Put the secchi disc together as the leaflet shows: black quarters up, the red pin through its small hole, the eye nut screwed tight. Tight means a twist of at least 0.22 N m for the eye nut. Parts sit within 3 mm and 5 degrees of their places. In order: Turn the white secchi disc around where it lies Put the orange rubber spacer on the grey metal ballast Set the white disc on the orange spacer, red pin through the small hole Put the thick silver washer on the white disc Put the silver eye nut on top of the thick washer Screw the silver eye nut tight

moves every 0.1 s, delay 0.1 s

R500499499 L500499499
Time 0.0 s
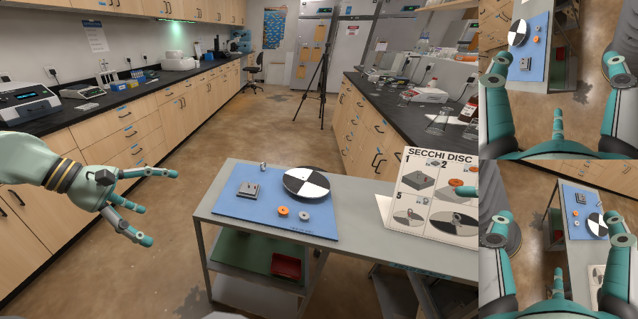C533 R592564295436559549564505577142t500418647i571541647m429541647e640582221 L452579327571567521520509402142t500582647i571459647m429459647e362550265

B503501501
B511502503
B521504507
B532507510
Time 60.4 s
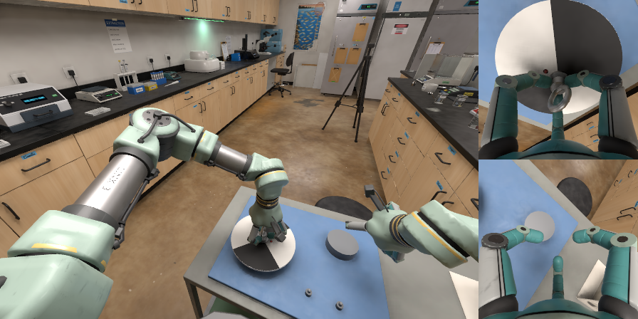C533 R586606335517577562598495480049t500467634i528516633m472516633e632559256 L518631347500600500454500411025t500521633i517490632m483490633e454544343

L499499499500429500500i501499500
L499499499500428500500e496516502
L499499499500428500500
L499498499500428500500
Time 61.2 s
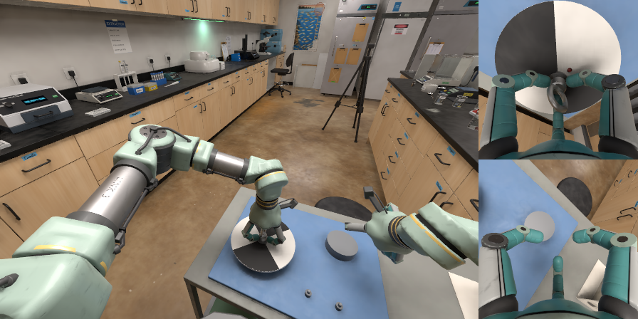C533 R586607335517577562598495480049t500467634i528516633m472516633e632560256 L518632347500600499588500452027t500522632i518489632m482489632e450554344

L499499499500428500500i501500501
L499499499500428500500
L500499499500429500500
L500499499500429501500
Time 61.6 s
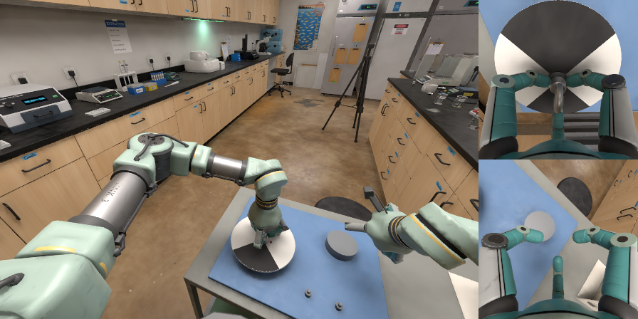C533 R586607335517577562598495480049t500467634i528516633m472516633e632560256 L518632347500600499594500533028t500522632i519489633m481489632e449559344

L500499499500429501500
L499498499500428501500
L499499499500428500500
L499498499501429500500
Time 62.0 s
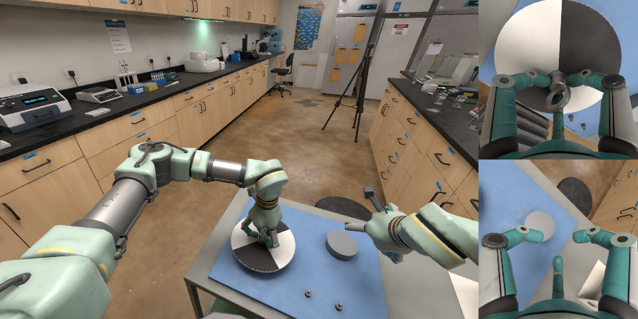C533 R586607335517577562598495480049t500467634i528516633m472516633e632560256 L518632347500600500540500592028t500522632i519489633m481489632e448564343

L499499499500429500500
L499499499500429500500
L499499499500428500500
L499499499500428500500
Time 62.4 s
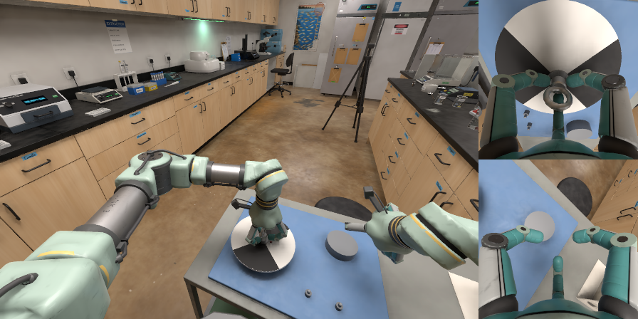C533 R586607335517577562598495480049t500467634i528516633m472516633e632560256 L518632347500600500450500587028t500522632i519489633m481489632e448570343

L500499499500429500500
L500499499500429500500
L500499499500429500500
L500499499500432500500
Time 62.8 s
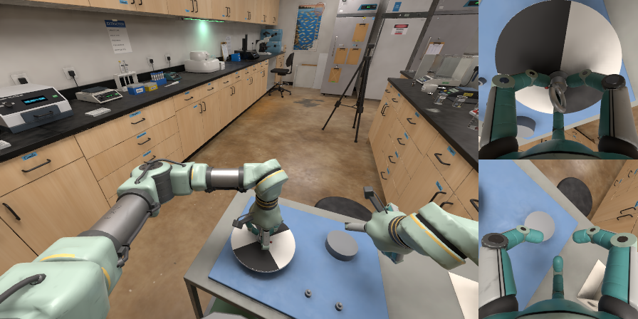C533 R586607335517577562598495480049t500467634i528516633m472516633e632560256 L518632347500600500405500532028t500522632i519489633m481489632e448577341

L500499499500452500500
L499499499500474500500
hold
hold
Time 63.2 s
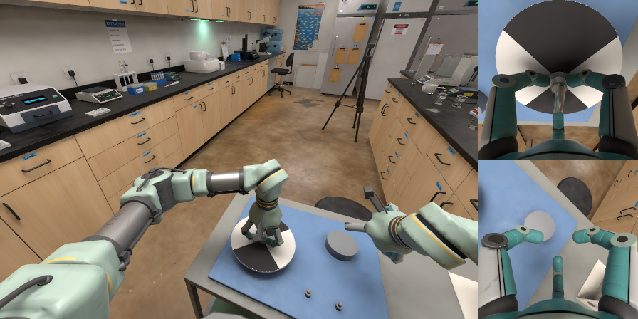C533 R586607335517577562598495480049t500467634i528516633m472516633e632560256 L518632346500600500402500480028t500522632i519489633m481489632e448581340

hold
hold
L500498500500501500500t500495501i495503500m504502501
L500498500500504500500
L500498499500512500500t500495500m504502500
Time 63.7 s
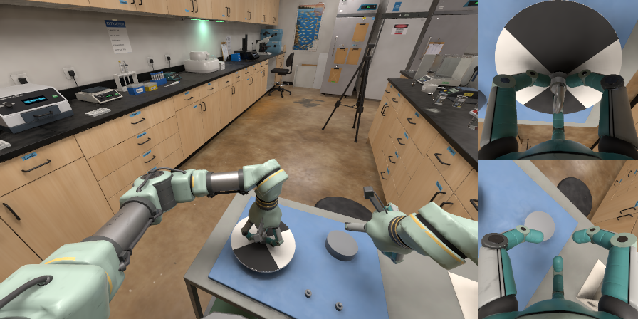C533 R586607335517577562598495480049t500467634i528516633m472516633e632560256 L518632347500600500402500480023t500519633i516491633m483491633e448580340

L499499499500523500500t500499498i497502497m503501498
L499499499500540500500t500494495i491505493m508504494
L500499499500555500500t500491493i487508489m513507490
L500498499500566500500
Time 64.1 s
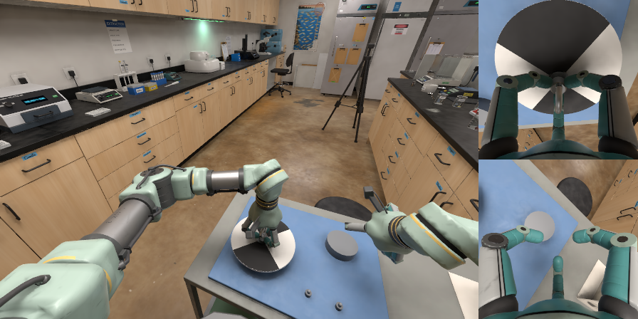C533 R586607335517577562598495480049t500467634i528516633m472516633e632560256 L518633346500600500404500528019t500518631i515491632m484492631e448577341

L499497499500570500500t500492495i489508491m512505492
L499497499500571500500i489508492m512505493
L499497499500571500500t500493496
L499497499500572499500m511505493
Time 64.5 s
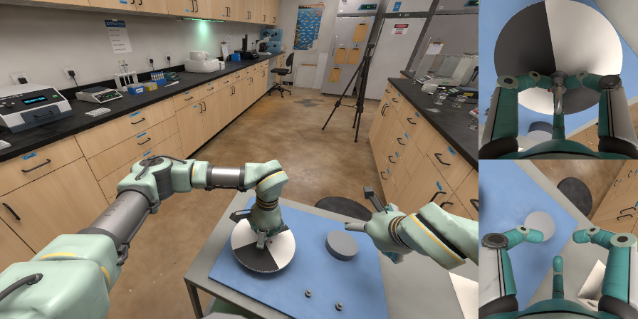C533 R586607335517577562598495480049t500467634i528516633m472516633e632560256 L518633346500600500447500585019t500518631i515491632m484492631e448570343

L499497499500572499500i490508492m511504493
L499497500500572500500
L500497500500571500500i490507493m510504494
L500497500500571500500t500494496
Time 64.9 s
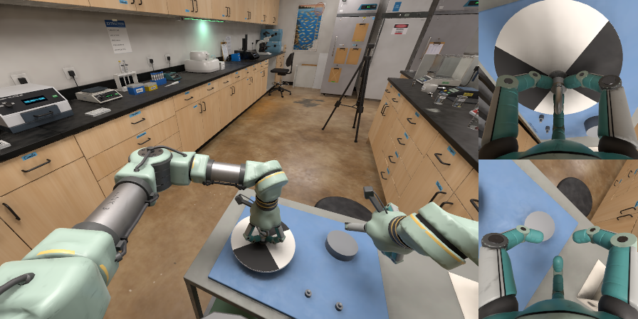C533 R586607335517577562598495480049t500467634i528516633m472516633e632559256 L518633346500600500536500593019t500518632i515491632m485492632e449564343

L500497500500571500500i491507493m510504494
L500497500500572500500
L500497499500572500500t500494497
L500497499500572499500
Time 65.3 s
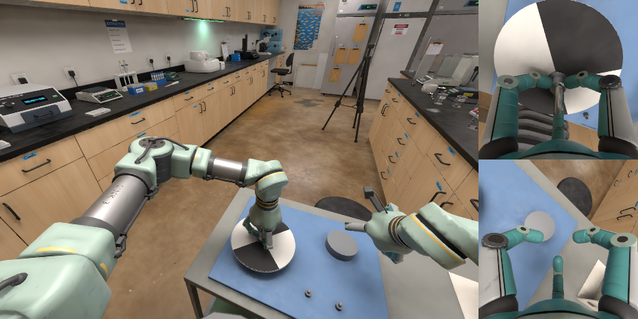C533 R586607335517577562598495480049t500467634i528516633m472516633e632560256 L518633346500600500589500545019t500518631i515491632m485492632e450558344

L500497499500571499500
L500497499500571499500
L500497499500571500500t500495497m509503494
L500498499500572500500
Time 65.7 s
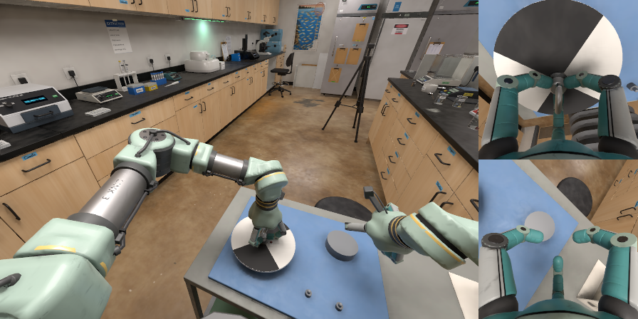C533 R586607335517577562598495480049t500467634i528516633m472516633e632560256 L518633346500600499594500465019t500518632i515491632m485492632e451553344

L500498499501572500500m509503495
L500498499500572500500i492507494
L500497499500572500500
L500497499500572500500
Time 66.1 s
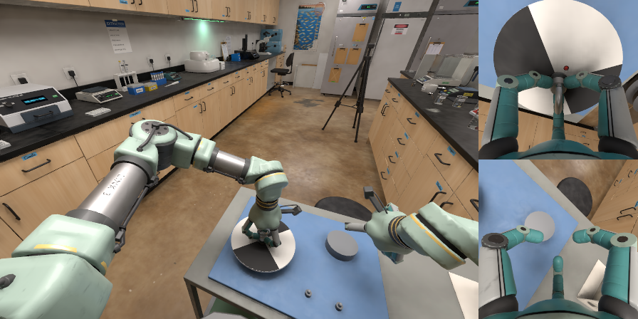C533 R586607335517577562598495480049t500467634i528516633m472516633e632560256 L518633346499600500527500404019t500518632i515491632m484492632e453548343

L500497499500571499500
L500498499500571499500
L500498499500568500500
L500498499500549500500
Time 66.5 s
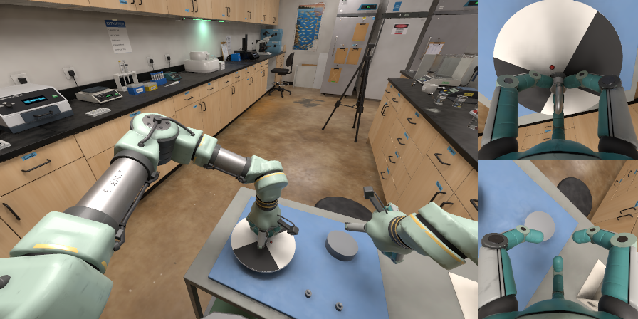C533 R586607335517577562598495480049t500467634i528516633m472516633e632560256 L518633347500600500458500409019t500518632i515492632m484492632e454545343

hold
L500497499500509500500
hold
hold
